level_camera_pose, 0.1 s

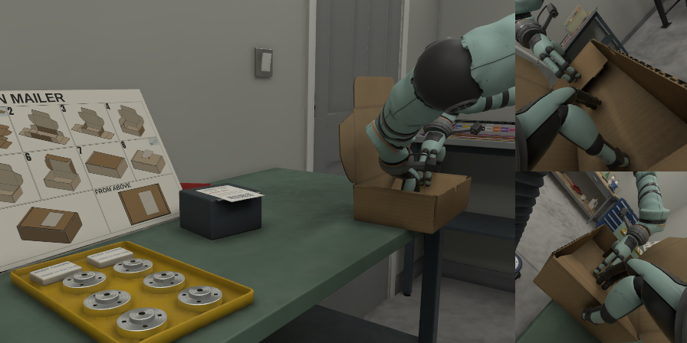R 396 217 1097, -6 100 -5, -61 -8 -79, 44, tips 12 11 105, 18 68 106, 3 67 105. L 312 262 985, 1 100 3, -54 3 -84, 81, tips 13 9 102, 18 -88 105, 3 -90 106. Base. Camera 276, 0 18 98, 100 0 0
R599554524494600495439492421044t500500500i500500500m500500500 L578566496501600503446503416081t500500500i500500500m500500500 B500500500

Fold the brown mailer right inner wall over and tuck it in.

R599556525499600502439501421037t500506500i500497500m500499500 L578569496501600502445502416071t500496501i500499500m500505502
